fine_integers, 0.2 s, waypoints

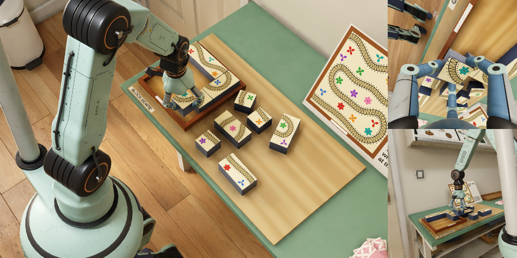R 347 102 113, 4 -1 -100, 100 4 4, 54, tips 0 -29 145, 33 19 146, -33 18 146. Base. Camera -105 -651 1345, 28 45 -85, 78 -62 -7
34654,10200,11275,21562,22391,335,5353,0,-2886,14500,3330,1859,14621,-3252,1825,14624,0,0,0

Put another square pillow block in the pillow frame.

34689,10616,9337,21737,22283,430,3843,0,-2620,14422,825,1438,13824,-769,1498,13827,-15,13,2
